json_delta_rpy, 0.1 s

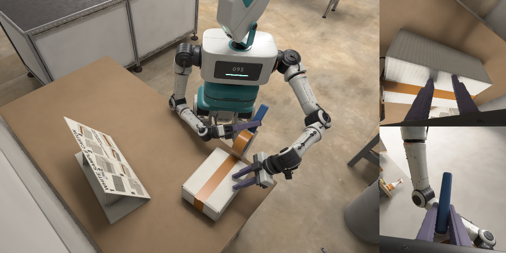R 326 104 1018, 7 87 49, 62 -42 66, 22. L 555 17 901, 0 -59 -81, 100 0 1, 40. Base. Camera 1043 -171 1853, -63 -2 -78, -7 100 3

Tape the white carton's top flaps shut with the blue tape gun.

{"right": {"position": {"x": 5.4, "y": -3.6, "z": 3.9}, "rotation": {"roll": 1.2, "pitch": 1.8, "yaw": 0.1}, "grip": 0.00}}
